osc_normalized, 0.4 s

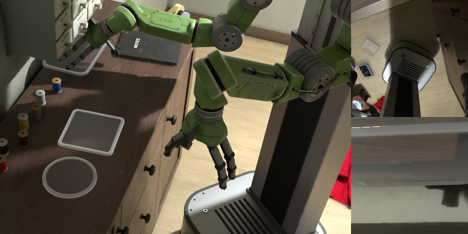R 482 -538 20, 49 -52 -69, 73 69 0, 126, tips 18 -97 131, 18 97 132, -18 96 133, -18 -97 132. L 498 240 232, 0 0 -100, 43 -91 0, 126, tips 18 74 147, 18 -74 147, -18 -74 147, -18 74 147. Camera 1052 946 1170, -41 -62 -67, -87 49 9

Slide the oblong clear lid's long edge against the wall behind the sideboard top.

[0.007, -0.009, 0.003, 0.000, 0.000, 0.000, -1.00, -0.004, 0.016, 0.005, 0.000, -0.032, 0.023, 0.000, -0.047, 0.027, 0.000, 0.034, 0.024, 0.000, 0.000, 0.000, 0.000, 0.000, 0.000, -1.00, 0.000, 0.000, 0.000, 0.000, 0.000, 0.000, 0.000, 0.000, 0.000, 0.000, 0.000, 0.000]
